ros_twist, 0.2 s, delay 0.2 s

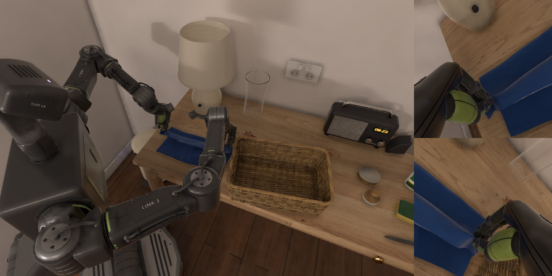R 543 113 88, -12 -18 -98, 66 72 -22, 0, tips 20 41 124, 22 56 127, 8 50 126, -13 47 122, -28 49 110. L 351 296 89, -15 -16 -98, -69 -69 22, 0, tips 14 -43 123, 22 -46 124, 2 -50 126, -13 -47 121, -28 -49 109. Camera 263 -506 863, 23 64 -73, 93 -36 -3

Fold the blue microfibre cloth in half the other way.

right_twist: {linear: {x: -0.030, y: -0.042, z: -0.060}, angular: {x: -0.13, y: -0.08, z: 0.04}}
right_gripper: {position: 0.000}
right_thumb: {thumb_x: 0.000, thumb_y: 0.000, thumb_z: 0.000}
right_index: {index_x: 0.000, index_y: 0.000, index_z: 0.000}
right_middle: {middle_x: 0.000, middle_y: 0.000, middle_z: 0.000}
right_ring: {ring_x: 0.000, ring_y: 0.000, ring_z: 0.000}
right_little: {little_x: 0.000, little_y: 0.000, little_z: 0.000}
left_twist: {linear: {x: -0.037, y: -0.049, z: -0.063}, angular: {x: -0.05, y: 0.05, z: 0.00}}
left_gripper: {position: 0.000}
left_thumb: {thumb_x: 0.000, thumb_y: 0.000, thumb_z: 0.000}
left_index: {index_x: 0.000, index_y: 0.000, index_z: 0.000}
left_middle: {middle_x: 0.000, middle_y: 0.000, middle_z: 0.000}
left_ring: {ring_x: 0.000, ring_y: 0.000, ring_z: 0.000}
left_little: {little_x: 0.000, little_y: 0.000, little_z: 0.000}
